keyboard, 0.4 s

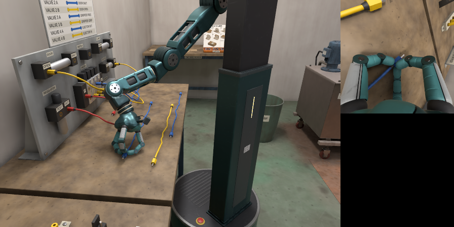R -171 481 700, -7 75 -66, -90 -33 -28, 8, tips 0 -16 136, 5 3 130, -13 8 135. Base. Camera 1290, -1 42 91, 100 2 0

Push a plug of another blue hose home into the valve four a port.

> r20 x8 thumb 0 -3 2 index 5 2 5 middle -5 2 3
